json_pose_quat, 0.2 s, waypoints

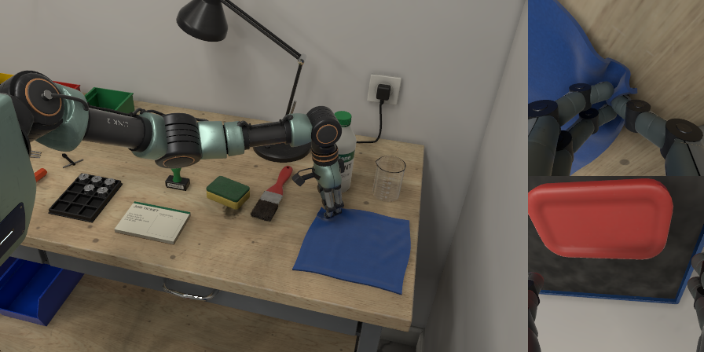R 655 -238 203, 34 -15 -93, 2 99 -15, 126, tips 0 -75 146, 12 74 147, -12 74 147. L 536 617 18, 15 1 -99, -54 84 -7, 0, tips 0 5 144, 12 -10 145, -12 -6 148. Camera 639 -389 877, -21 77 -61, 96 27 1
{"right": {"position": [0.655, -0.238, 0.203], "rotation": [0.173, -0.001, 0.982, -0.075], "gripper": 0.126, "thumb": [0.000, -0.075, 0.146], "index": [0.012, 0.074, 0.147], "middle": [-0.012, 0.074, 0.147]}, "left": {"position": [0.536, 0.617, 0.018], "rotation": [0.072, -0.282, 0.957, -0.016], "gripper": 0.000, "thumb": [0.000, 0.005, 0.144], "index": [0.012, -0.010, 0.145], "middle": [-0.012, -0.006, 0.148]}}

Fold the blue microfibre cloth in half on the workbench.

{"right": {"position": [0.655, -0.237, 0.203]}, "left": {"position": [0.534, 0.617, 0.016], "rotation": [0.069, -0.283, 0.957, -0.015], "thumb": [0.000, -0.022, 0.127], "index": [0.012, 0.010, 0.135], "middle": [-0.012, 0.021, 0.133]}}
